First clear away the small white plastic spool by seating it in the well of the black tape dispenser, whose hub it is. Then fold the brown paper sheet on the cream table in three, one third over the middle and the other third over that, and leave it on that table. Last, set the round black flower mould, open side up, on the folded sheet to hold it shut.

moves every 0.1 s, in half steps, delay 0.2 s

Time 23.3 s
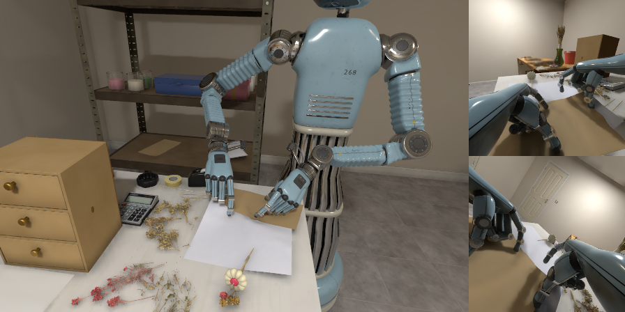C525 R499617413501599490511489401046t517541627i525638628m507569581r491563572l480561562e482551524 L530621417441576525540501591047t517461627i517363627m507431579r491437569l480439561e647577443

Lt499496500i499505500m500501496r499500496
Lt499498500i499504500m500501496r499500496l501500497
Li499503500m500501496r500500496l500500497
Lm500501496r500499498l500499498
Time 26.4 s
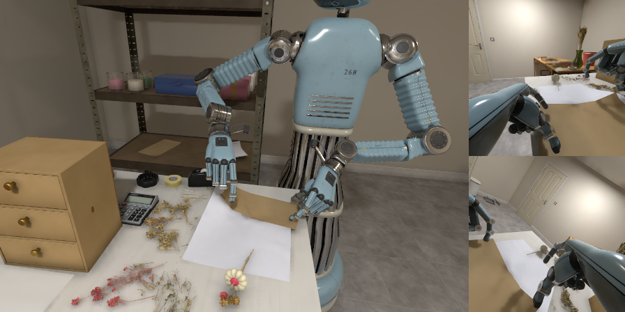C525 R501600404501599490511490401046t517541627i525638628m507569581r491563572l480561562e478547517 L553618409438577516525500597047t516460627i516362627m507431581r491438572l479439562e666575448

R504498480 L502518499
R502500493 L501506497
L502504489
L505504477
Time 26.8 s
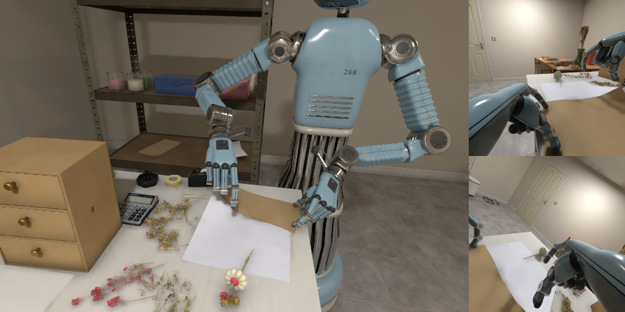C525 R502600399501599490511490401046t517541627i525638628m507569581r491563572l480561562e478549513 L554621409437576515524501597047t516461627i517362627m507431581r491438572l479439562e666575449

L507504472
R500498500 L509504471
L508504470
L508504470i499499501
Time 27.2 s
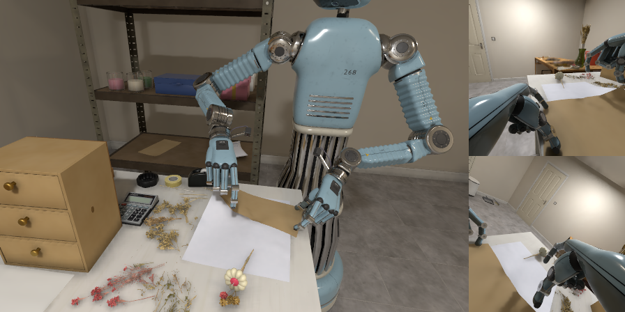C525 R502600399501599490510489401046t517541627i525638628m507569581r491563572l480561562e478549513 L555621404437576516524500597047t516461627i517362627m507431581r491438572l479439562e666574447

L508504470
L508504470i498498501
L508506470i498498500e499486479
L508502474
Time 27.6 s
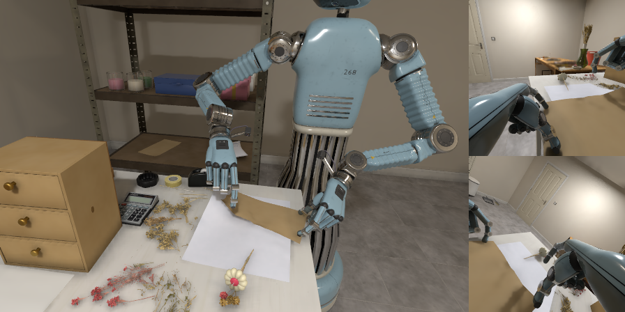C525 R502600399501599490511489401046t517541627i525638628m507569581r491563572l480561562e478549513 L556621397437576515524501597047t516461627i517363628m507431581r491438572l479439562e666572444

L505484483
L500464494
L480456505502504499500
L460462514500510500500i501501500
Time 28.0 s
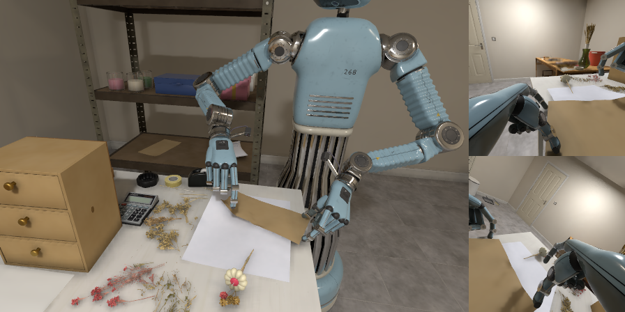C525 R502600399501599490511489401046t517541627i525638628m507569581r491563572l480561562e478549513 L557616394437576516524500597048t516461627i515361628m507431581r491438572l479439562e667569440

L441476518500514500500e465490466
L431486522500516500500e452492466
R500500500 L426492524500518500500e447496470
L431494522500518500500e448496473
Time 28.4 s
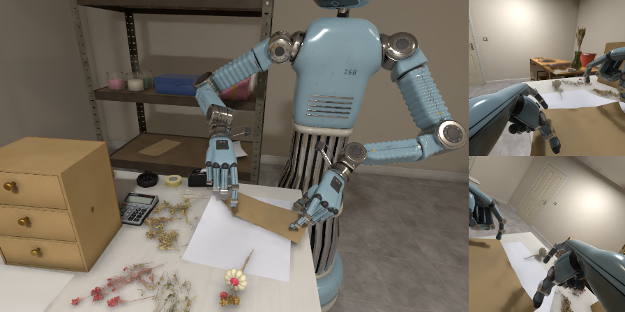C525 R502600399501599490510490401046t517541627i525638628m507569581r491563572l480561562e478549513 L545612397439576521533500594047t516461627i516362628m507431581r491438572l479439562e660567433

L458494513
L487496505
hold
hold
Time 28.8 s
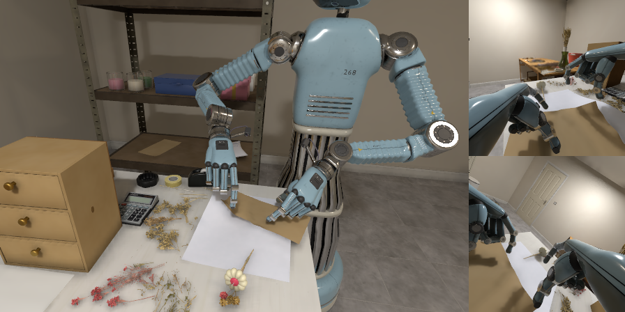C525 R502600399501599490510489401046t517541627i525638628m507569581r491563572l480561562e478549513 L536611401441576526540500591047t516461627i516362628m507431581r491438572l479439562e653566430

hold
hold
L493510509500504500500
L483522519500508500500
L478528522500510500500
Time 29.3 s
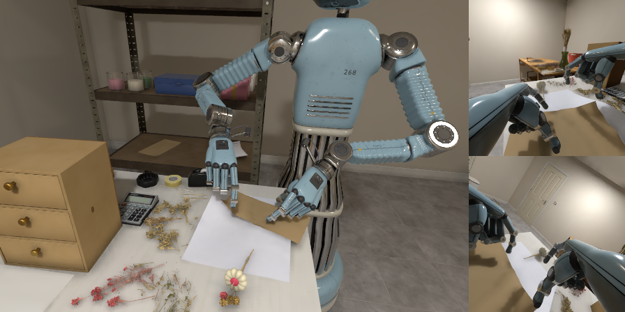C525 R502600399501599490511490401046t517541627i525638628m507569581r491563572l480561562e478549513 L535613402442576527542500591047t516461627i516362628m507431581r491438572l479439562e653567430

L481528519500508500500
L489526512
L496524508
L499524503
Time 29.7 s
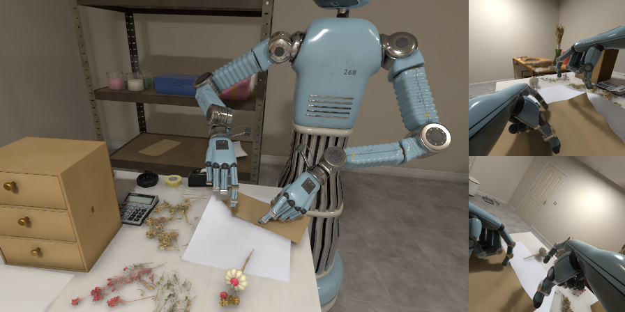C525 R501600399501599490511490401046t517541627i525638628m507569581r491563572l480561562e478549513 L531618405443577530546500589047t516461627i516362628m507431581r491438572l479439562e649569432

L500524500
L500514500
L501510502
Li499500500
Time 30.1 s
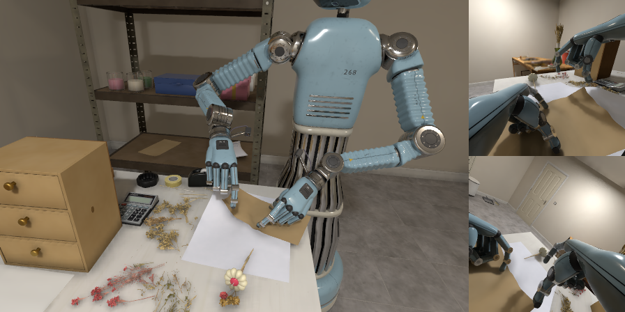C525 R502600399501599490511489401046t517541627i525638628m507569581r491563572l480561562e478549513 L531621406442576530546501589047t516461627i517362627m507431581r491438572l479439562e648571435

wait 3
Rt499498500i500499500
Rt499490499i501486501
Ri504486501
Rt499490499i504486501
Rt499490499i502486500 Lt499499499i498500500
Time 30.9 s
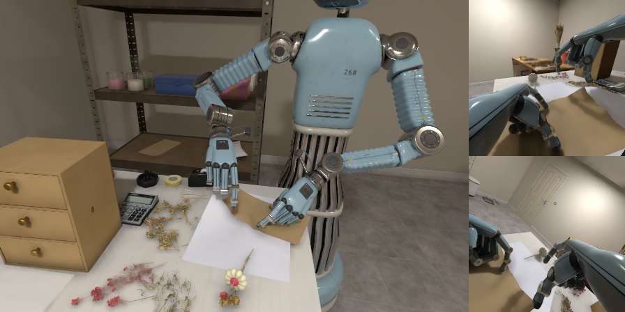C525 R502600399501599490511489401048t516534627i526627629m507569581r491563572l480561562e478549513 L531621406442576530546501589047t516461627i517362627m507431581r491438572l479439562e648571435

Rt498490498i499487499
Rt498489498i498487499
Rt499488496i498488498 L502510499501500497500i499500501
Ri498488497 Lt499502499i499501501
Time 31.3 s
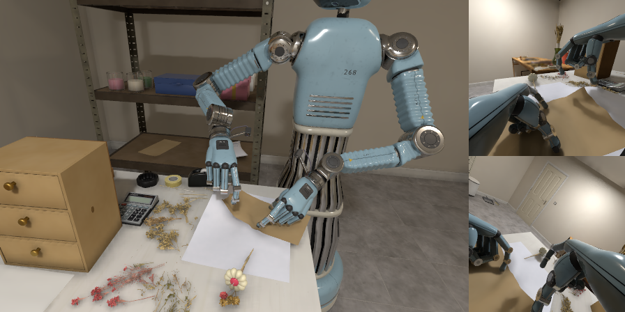C525 R502600399501599490511489401051t514522625i527611628m507569581r491563572l480561562e478549513 L531621406442576530546501589046t517458627i516361627m507431581r491438572l479439562e648571435

Rt500495498i498488497 L502510499t499503499
Ri498488496 Li499501501
Ri498489496 Lt499503499
Ri498491497 Lt498503499
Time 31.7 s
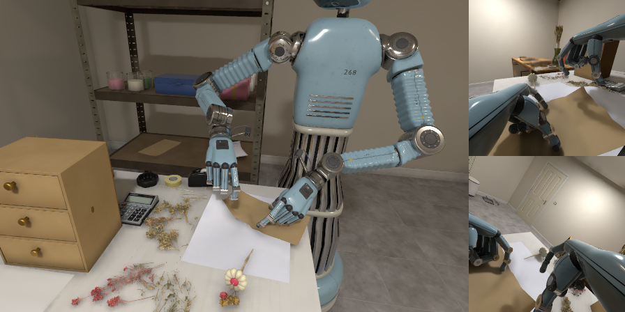C525 R502600399501599490511489401053t514514622i525598625m507569581r491563572l480561562e478549513 L531621406442576529547501588046t517459627i516361627m507431581r491438572l479439562e648571435

R497502499502502499500 Lt498504499
R487514500513506500500
R477526500524510502500
R474530498528512503500
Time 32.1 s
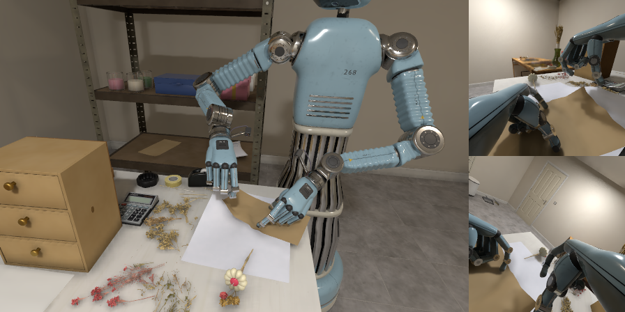C525 R501600399501600491509491401048t514514622i523588621m507569581r491563572l480561562e477549512 L531621406442576529546501589047t516460627i516362627m507431581r491438572l479439562e648571435

R477532500524512502500
R485534501515508501500
R494534500
R498532501
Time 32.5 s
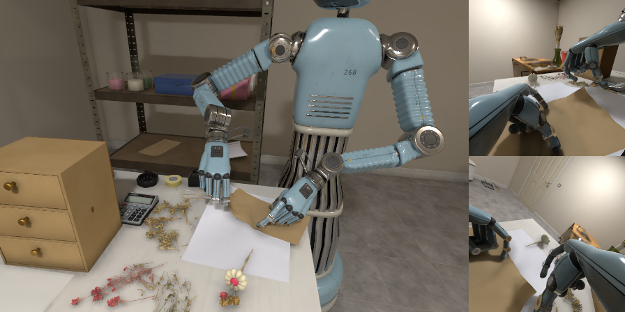C525 R496608400500599510501510401048t514514622i523587621m507569581r491563572l480561562e476549505 L531621406442576529546501589047t516461627i516362627m507431581r491438572l479439562e648571435

R498530501
R498520501
hold
hold
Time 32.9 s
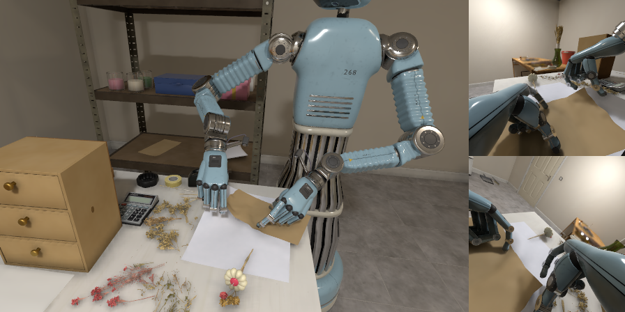C525 R495614400500599511501511401048t514514622i523587621m507569581r491563572l480561562e478552505 L531621406442576529546501589047t516461627i516362627m507431581r491438572l479439562e648571435

hold
hold
Li500500501
R501504502500498500500
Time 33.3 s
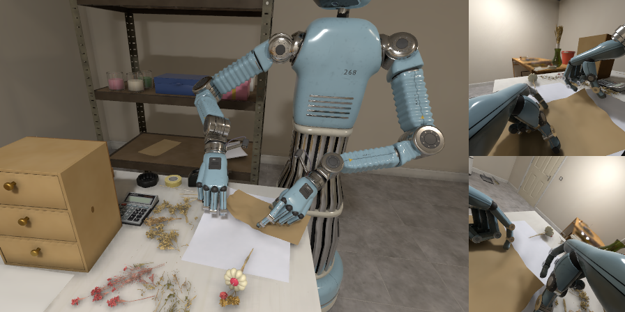C525 R495614400500599511501511401048t514514622i523587621m507569581r491563572l480561562e478552505 L531621406442576529546501589047t516461627i516362627m507431581r491438572l479439562e648571435

R499512504500496500500 Li500499501
R501516510500492500500 Lt499501499
R505512513497486499500 L501510502i499499500
R508506516496484499500
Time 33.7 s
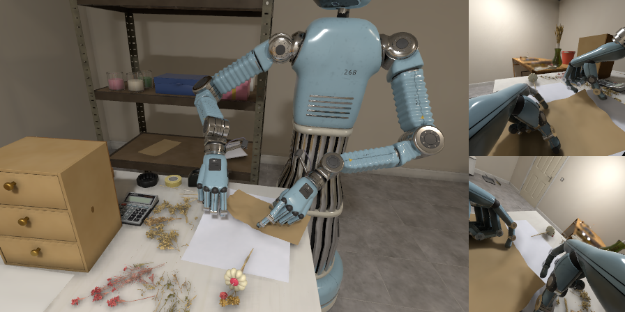C525 R496616401499599511504511401048t514514622i523587621m507569581r491563572l480561562e478551506 L531621405442576529546501589047t516461627i517362628m507431581r491438572l479439562e648571435

R508502516496486499500
R510498516497486499500
R510494516496484499500
R509492514493484498500 Li498501500
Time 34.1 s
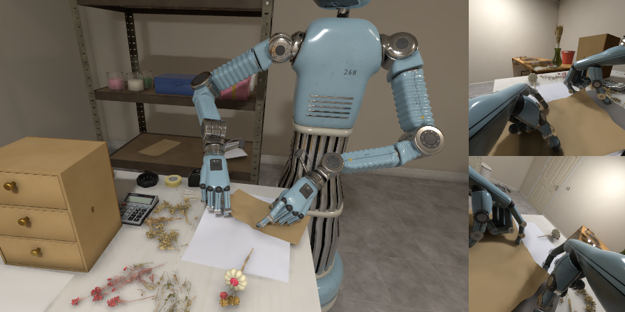C525 R498616405498600507517507402048t514514622i523587621m507569581r491563572l480561562e475547508 L531621406443576530547501588047t516460627i517361627m507431581r491438572l479439562e648571435

R508490512492484496500 Lt499503499
R505488507493488498500
hold
Li499501501
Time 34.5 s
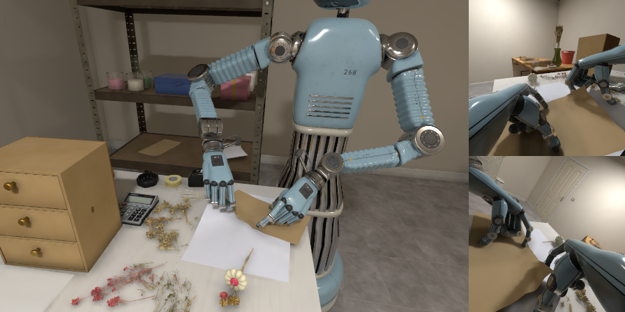C525 R499614407499600501527502404048t514514622i523587621m507569581r491563572l480561562e472540509 L531621406443576530547501588047t516460627i516361627m507431581r491438572l479439562e648571434

hold
hold
hold
hold
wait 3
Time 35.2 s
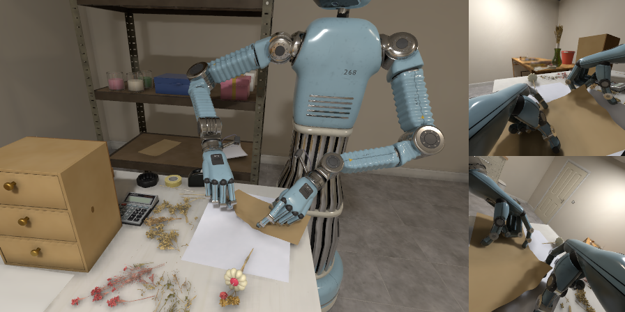C525 R499614407499600502526502404048t514514622i523587621m507569581r491563572l480561562e472540509 L531621406443576529547501588047t516460627i516362627m507431581r491438572l479439562e648571435

Rt500508501
hold
Rt501508502
Rt501511503
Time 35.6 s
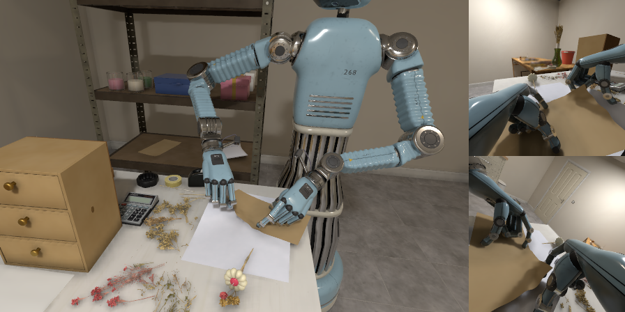C525 R499614407499600502526502404041t514520623i523587621m507569581r491563572l480561562e472540509 L531621406442576529547501588047t516460627i516362627m507431581r491438572l479439562e648571435

Rt501511503
Rt501511502
Rt501511502
Rt501509501
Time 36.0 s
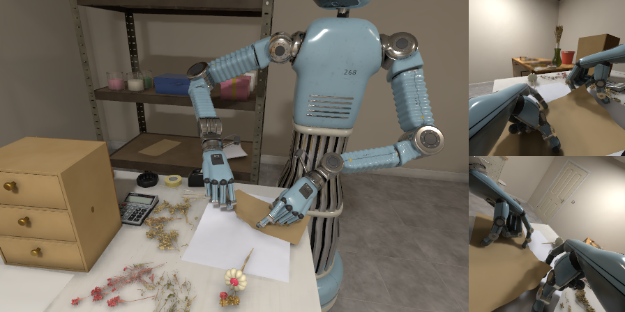C525 R499614407499600502526502404029t515532626i523587621m507569581r491563572l480561562e472540509 L531621406442576529547501588047t516460627i516362627m507431581r491438572l479439562e648571435

hold
Rt501503500 Li499501501
hold
hold
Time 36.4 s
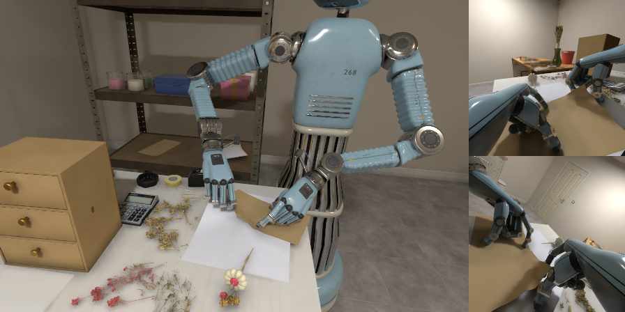C525 R499614407499600502526502404022t517539627i523587621m507569581r491563572l480561562e472540509 L531621406442576529547501588047t516460627i516362627m507431581r491438572l479439562e648571435

R504498501493496492500
R513494500487490481500
R496496495484496484500e468418445
R481496494485502488500e474416437
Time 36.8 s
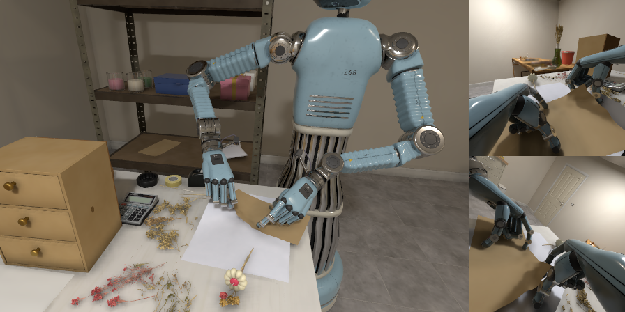C525 R502614407506600497530495405022t517540627i523587621m507569581r491563572l480561562e470534507 L531621406442576529547501588047t516460627i516362628m507431581r491438572l479439562e648571435

R495492504488496485500e484438448 Li499501500
R505492507488492483500e493466467 Le497496492
R503494503487490481500e499492473
R502494499485488480500
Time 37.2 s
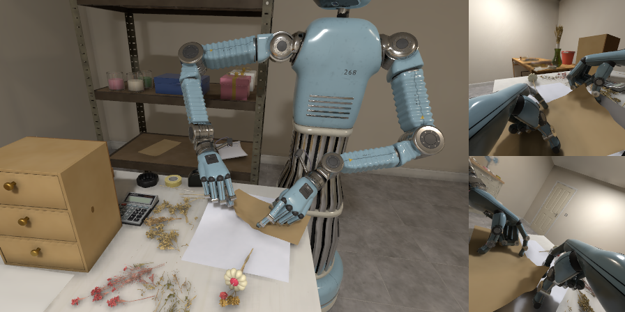C525 R500612406518597485531480407022t517540627i523587621m507569581r491563572l480561562e466521496 L531621406442576529547501588047t516461627i516362627m507431581r491438572l479439562e648571434

R504496501482486479500
R506496498481486477500
R504496499486490484500
hold
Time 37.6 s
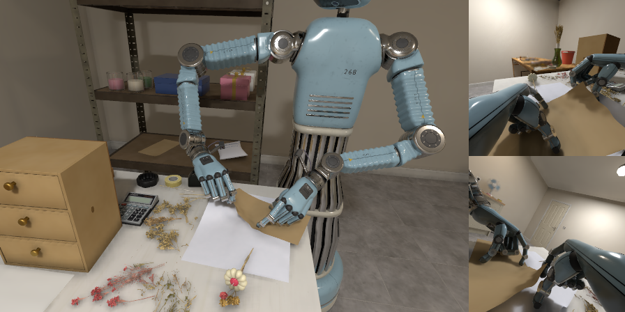C525 R501610406533591476535465413022t517540627i523587621m507569581r491563572l480561562e467525492 L531621406443576529547501588047t516461627i516362627m507431581r491438572l479439562e648571434

hold
hold
Lt499502500
hold
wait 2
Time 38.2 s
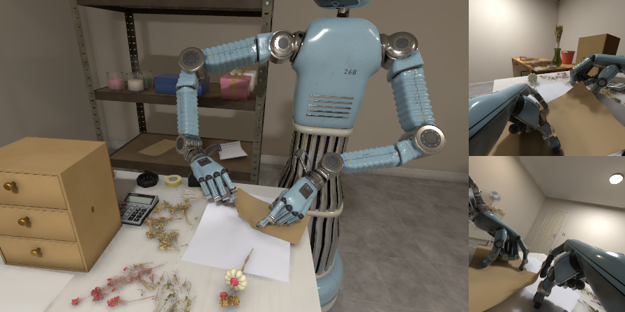C525 R502610406536590475536461415022t517540627i523587621m507569581r491563572l480561562e467526491 L531621405443576530547501588048t516461627i516362627m507431581r491438572l479439562e648571434

hold
Lt500500499
R499500498502506495500
R497500499504516486500
R498500501504524482500
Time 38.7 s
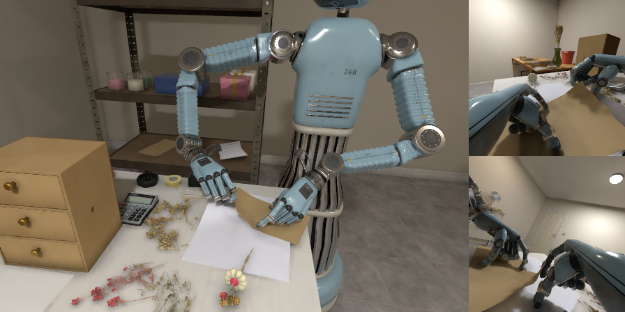C525 R502610406537589475534462414022t517540627i523587621m507569581r491563572l480561562e467526492 L531621406443576530547501588047t516461627i516362627m507431581r491438572l479439562e648571434

R499502503504526480500 Li499501501
R499504503504526480500
R499504503505526479500
R499502503505526479500
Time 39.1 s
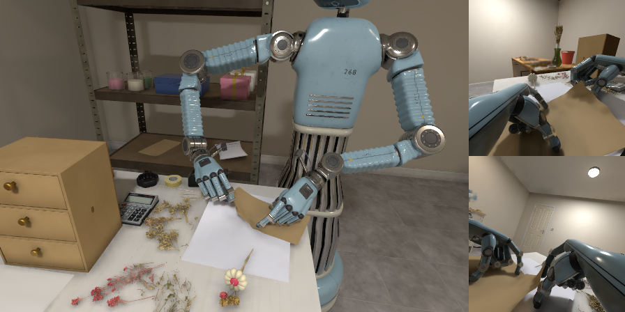C525 R502610406545584470512461409022t517540627i523587621m507569581r491563572l480561562e468529496 L531621406443576529547501588047t516460627i516361627m507431581r491438572l479439562e648571434

R499502503504526480500e504512518
R501504502506526481500 Lt499502500
R504502501509526484500
R506500500513526487500
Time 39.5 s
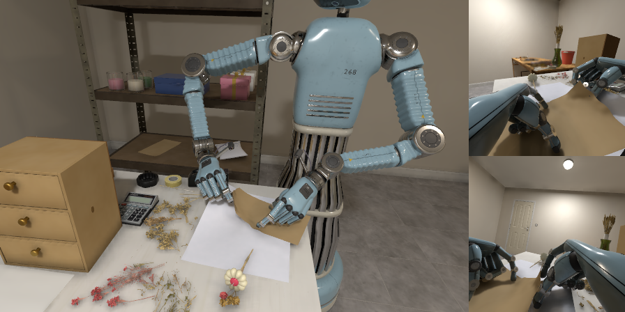C525 R502610406551578463485466407022t517540627i523587621m507569581r491563572l480561562e469532500 L531621406442576529547501588048t516461627i516362627m507431581r491438572l479439562e648571434

R509496497515526488500 Lt499501499
R511496494519526489500
R513494494519524489500
R515492495520524491500 Lt499501499
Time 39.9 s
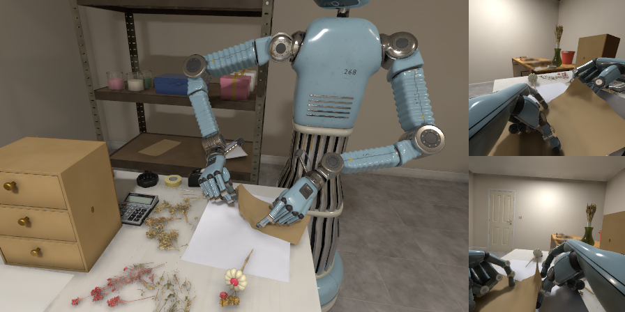C525 R504610405551578463466478408022t517540627i523587621m507569581r491563572l480561562e469532504 L531621406442576529547501588047t516461627i516362628m507431581r491438572l479439562e648571434

R516492492523522494500
R513496494522516497500
Lt498501499
R500500500
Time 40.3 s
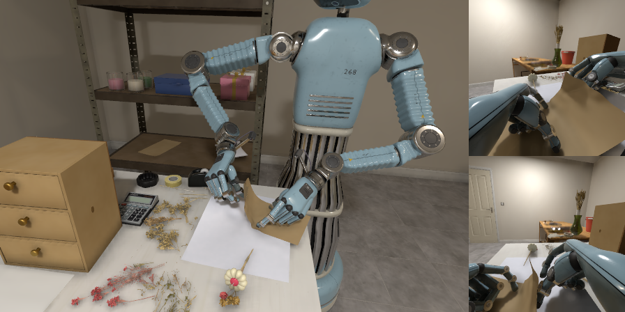C525 R507608404550580467452495413022t517540627i523587621m507569581r491563572l480561562e468529500 L531621406442576529547501588047t516460627i516362628m507431581r491438572l479439562e648571434

hold
hold
Li499502500
hold
R501496496501500502500 Lt499502499
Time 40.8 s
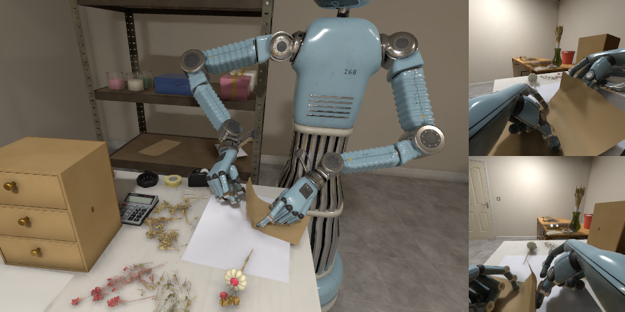C525 R507608404550581468451496413022t517540627i523587621m507569581r491563572l480561562e468528499 L531621406442576529546501589047t516460627i516361627m507431581r491438572l479439562e648571434

R506490487501500504500
R512486481504500505500
R516486478505500507500
R517490477505500509500
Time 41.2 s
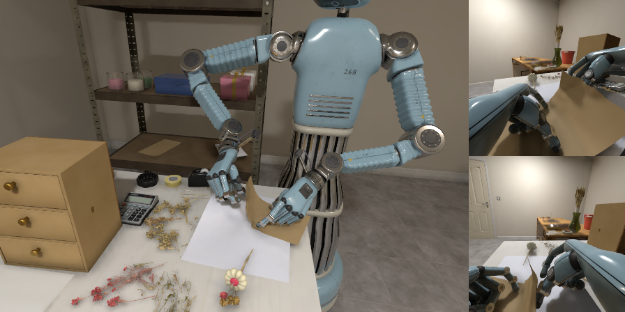C525 R508607402548582469451495413022t517540627i523587621m507569581r491563572l480561562e467528497 L531621406443576530547501588047t516460627i516362627m507431581r491438572l479439562e648571434

R522496478505500509500 Lt499502499
R523502479505500507500
R524508483
R519508487501500502500 Li499502501
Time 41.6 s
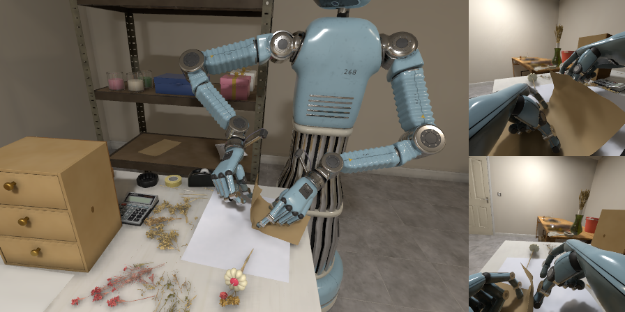C525 R512606398542586472451496413022t517540627i523587621m507569581r491563572l480561562e468529491 L531621406443576530547501588047t516460627i516362627m507431581r491438572l479439562e648571434

hold
hold
Lt499503499
hold
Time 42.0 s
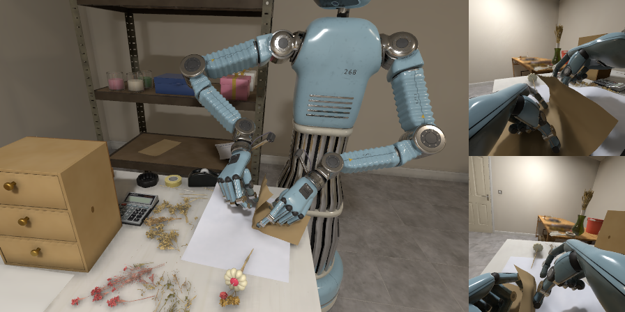C525 R515607396542587472451495413022t517540627i523587621m507569581r491563572l480561562e469532489 L531621406443576530547501588047t516460627i516362627m507431581r491438572l479439562e648571434

R502494499 Li498502501
R505482496
R510474492
R519476487e499490479
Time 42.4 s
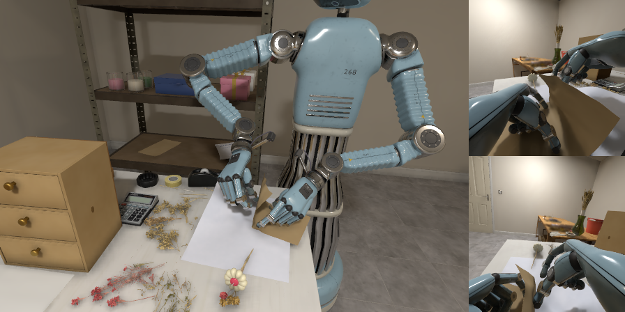C525 R515605396542587472451495413022t517540627i523587621m507569581r491563572l480561562e469531488 L531621406442576529547501588048t516461627i516362627m507431581r491438572l479439562e648571434

R523488486e502492468 Lt499502499i499502501
R524502483e506500462
R519514483e508512470
R513522487e511522482
